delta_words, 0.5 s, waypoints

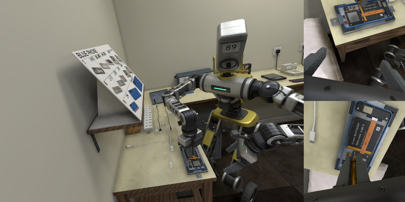R 100 553 544, 0 100 -1, 85 1 53, 9. L 245 543 476, -54 79 29, 47 0 88, 110. Base. Camera 612, -7 41 91, 99 17 0

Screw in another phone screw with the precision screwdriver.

R up 1 away 1 ccw 23 close 9 L right 0 B500500500
